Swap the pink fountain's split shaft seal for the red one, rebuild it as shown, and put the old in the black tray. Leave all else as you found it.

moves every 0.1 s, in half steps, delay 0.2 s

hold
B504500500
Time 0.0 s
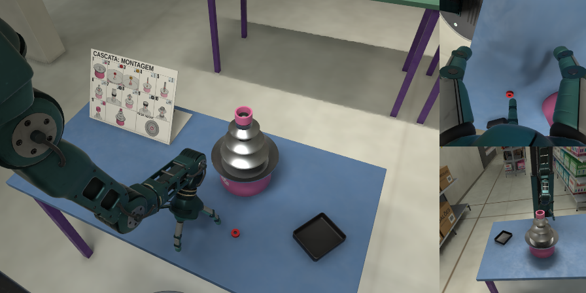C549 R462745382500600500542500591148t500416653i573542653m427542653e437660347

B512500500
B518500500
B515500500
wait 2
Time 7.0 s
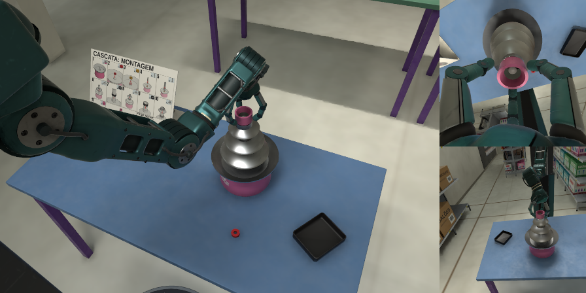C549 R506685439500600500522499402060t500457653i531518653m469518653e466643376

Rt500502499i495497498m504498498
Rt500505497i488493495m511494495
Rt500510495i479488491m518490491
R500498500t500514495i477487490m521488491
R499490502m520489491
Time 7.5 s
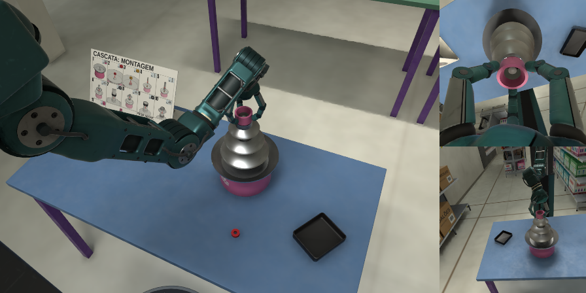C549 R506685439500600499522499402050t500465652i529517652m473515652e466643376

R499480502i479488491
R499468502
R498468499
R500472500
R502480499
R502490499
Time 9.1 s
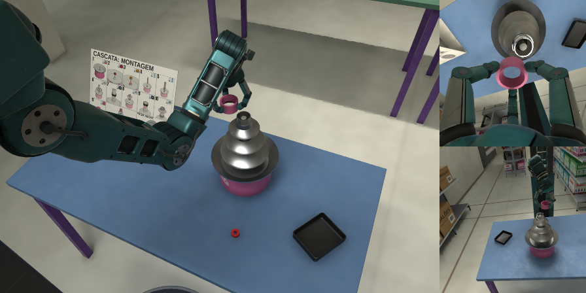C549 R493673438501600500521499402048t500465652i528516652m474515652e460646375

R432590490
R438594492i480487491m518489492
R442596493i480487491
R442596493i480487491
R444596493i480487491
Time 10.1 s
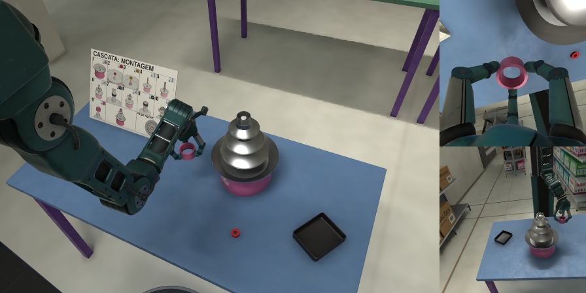C549 R458721434500600499520499402048t500465652i528516652m475515652e437659356

R454600492t500514495i480486491
R460592494i480486491
R471572498i481486491
R485548500i481486491m517489492
R496534501i481486491m517489492
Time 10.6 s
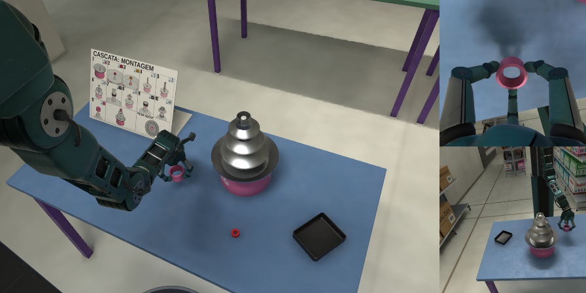C549 R445748432500600499520499402048t500465652i527516652m475515652e435659360

R500526500i481486491m517489492
R501520502i481486491m517489492
R501516502i481486491m517489492
R500510500i481485491m517489492
Ri481485491m517489493
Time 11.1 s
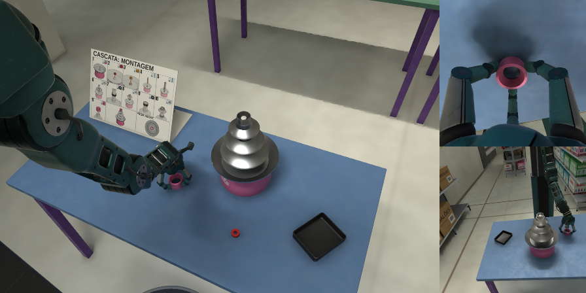C549 R443758433500600499520499402048t500465652i527516652m475515652e436656368

Ri481485491m517489493
Ri481485491m517489493
Rt500511497i486489494m513491495
Rt500504499i495496498m504497498
Rt500499500i501500500m499500500
Rt500499500
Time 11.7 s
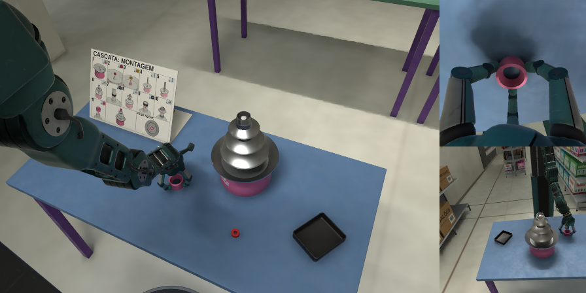C549 R443759433500600499520499402048t500465652i527516652m475515652e436655370

R500498500t500498500i501501500m499501500
R502486501t500498500i502501500m498501500
R500474500t500494500i506504500m493504500
R500466500500502500500t500490500i510506500m488507500
R501460498t500493500
R504452499500506500500t500497500i505503500
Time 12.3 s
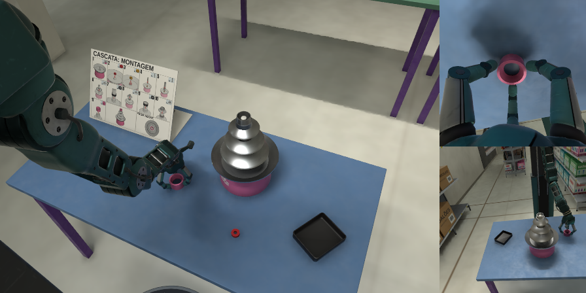C549 R443755433500600499520499402059t500459652i532519652m470517652e436657366

R513442500500512500500
R525422499500516500500
R537406501500516500500
R543398503498516499500
R547398504498516499500
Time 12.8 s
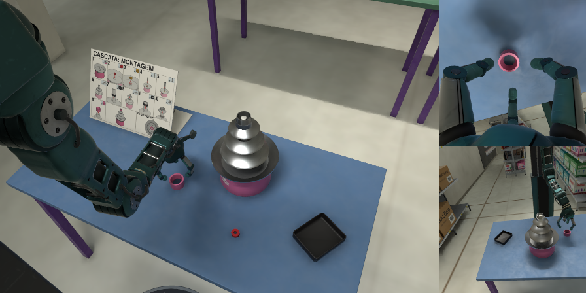C549 R447738432500600500511500401074t500454652i539522652m461523652e433660355

R550398507498514499500
R553398510498514499500
R555398512500514500500
R557400513500514500500t500502500i498499500m502499500
R557402511498514499500t500505500i496498500m504498500
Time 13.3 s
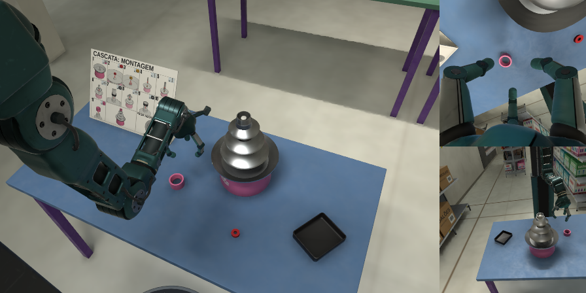C549 R460711434500600500496500400074t500454652i539522652m461523652e436660354

R558404509498514499500
R562406510498514499500t500504500i496498500m504498500
R564410511498514499500t500504500i496498500m504498500
R569416513500514500500t500501500m502499500
R578424513500516500500t500507499i491495498m509495498
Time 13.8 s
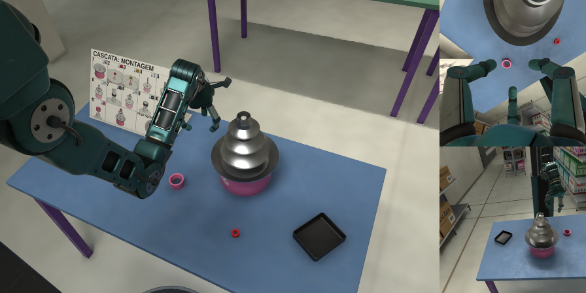C549 R476685436500600500483500401065t500459652i535520652m465520652e444656365

R586442512498516499500t500500501i499500500m501500500
R593462511498516499500t500506499i492495498m508495498
R583496510500514500500t500499501i503502501m497501501
R567522508
R541532504501504498500
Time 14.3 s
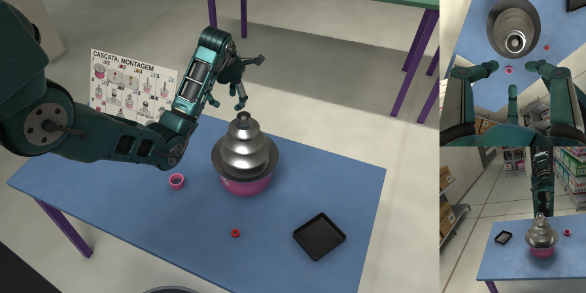C549 R498669439499600499469499405052t500464652i528516651m471517651e458646377

R516528501
R502526499
R499526498
R498516499
R498506499
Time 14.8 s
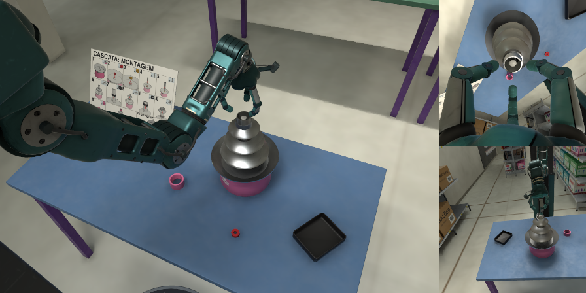C549 R506677440500600499466499406058t500463653i532518652m468519652e462644377

hold
hold
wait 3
R501500502
hold
hold
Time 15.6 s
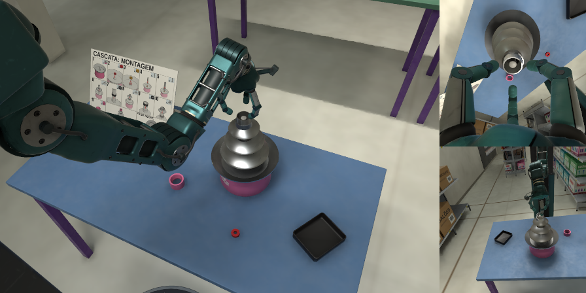C549 R506679440500600499466499406058t500463653i532518652m468519652e461645376

hold
R500502500500506500500
R502506499500514500500
R503516497500518500500
R501524496500518500500
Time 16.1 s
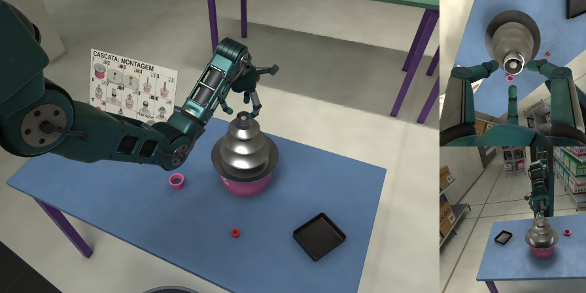C549 R506679440500600499465499407058t500463653i532518652m468519652e461645376

R501530498500512500500
R501530498
R500522500
R502514501
hold
